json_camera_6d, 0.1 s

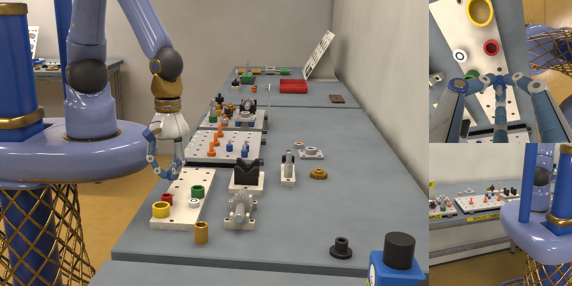R -103 69 1076, 1 95 30, -60 -23 76, 14, tips 0 -16 146, 12 7 146, -13 8 146. Base. Camera 446, -1 -95 -30
{"arm": {"position": [-0.103, 0.069, 1.076], "rotation": [-0.797, 0.184, -0.576, -0.605, -0.233, 0.762], "gripper": 0.014, "thumb": [0.000, -0.016, 0.146], "index": [0.012, 0.007, 0.146], "middle": [-0.013, 0.008, 0.146]}, "base": [0.000, 0.000, 0.000]}

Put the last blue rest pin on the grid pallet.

{"arm": {"position": [-0.102, 0.050, 1.071], "rotation": [-0.812, 0.178, -0.556, -0.583, -0.238, 0.777], "gripper": 0.000, "thumb": [0.000, -0.002, 0.138], "index": [-0.008, -0.005, 0.133], "middle": [0.004, -0.004, 0.134]}, "base": [0.000, 0.000, 0.000]}
